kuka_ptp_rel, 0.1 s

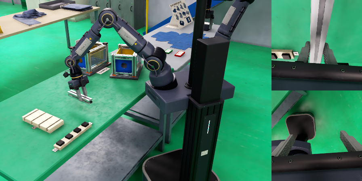R joints -14 -6 -12 106 -22 82 6, 333 -295 351, 0 0 -100, 0 -100 0, 110. L joints 51 31 -24 90 -5 54 -35, 180 602 85, -23 -13 -97, 51 -86 0, 30. Torso joints 595. Base. Camera -1194 837 888, 81 -33 -49, -38 -92 0

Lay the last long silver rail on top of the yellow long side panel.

L: PTP_REL {A1 -0.16, A2 -0.05, A3 0.02, A4 0.02, A5 -0.06, A6 0.07, A7 0.19}
L: GRIP(19.7)
